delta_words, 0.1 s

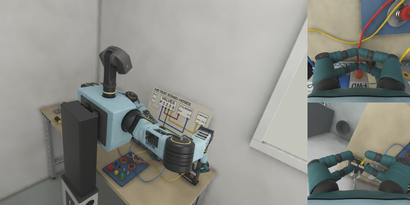R 304 635 679, 0 100 0, -98 0 22, 22, tips 19 -19 109, 19 19 109, -19 19 109, -19 -19 109. L 133 812 936, 4 100 4, -74 0 68, 0, tips 19 5 109, 19 -8 109, -19 -7 109, -19 6 109. Base. Camera 856, 6 39 92, 99 -15 0

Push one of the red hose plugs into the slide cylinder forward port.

R right 1 away 1 tipaway 0 open 1t500500500i500501500m500500500r500500500 L right 6 away 7 tipaway 0t500495496i500509493m500508493r500492494 B500500500
